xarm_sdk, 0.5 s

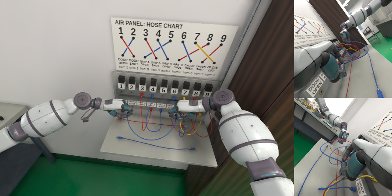R 800 -18 173, 5 36 -93, -25 91 33, 0, tips 24 44 133, 28 71 136, 9 55 79. L 713 230 135, 40 -46 -80, -42 68 -60, 0, tips 24 -45 133, 27 -72 136, 9 -55 79. Base. Camera 276 -102 708, 70 35 -63, 48 -88 4
right.set_servo_cartesian([799.8, -17.5, 172.9, 160.4, 7.8, -167.4])
right.set_gripper_position(0)
right.move_thumb(24.5, 44.4, 133.2)
right.move_index(27.8, 71.1, 135.7)
right.move_middle(8.8, 55.4, 79.1)
left.set_servo_cartesian([712.7, 230.0, 135.2, -142.9, 4.6, -145.2])
left.set_gripper_position(0)
left.move_thumb(24.4, -44.6, 132.9)
left.move_index(27.3, -71.6, 135.6)
left.move_middle(8.8, -55.4, 79.1)
base.move(0.0, 0.0, 0.0)

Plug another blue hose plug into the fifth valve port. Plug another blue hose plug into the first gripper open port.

right.set_servo_cartesian([817.0, -10.3, 172.3, 160.9, 7.9, -167.3])
right.set_gripper_position(1)
right.move_thumb(24.5, 48.4, 132.2)
right.move_index(27.8, 66.1, 133.7)
right.move_middle(8.8, 56.4, 78.1)
left.set_servo_cartesian([784.5, 215.5, 114.7, -143.3, 3.5, -146.2])
left.move_thumb(25.3, -53.2, 129.0)
left.move_index(28.9, -62.6, 130.5)
left.move_middle(8.8, -55.4, 79.0)
base.move(-0.1, -0.1, 0.0)
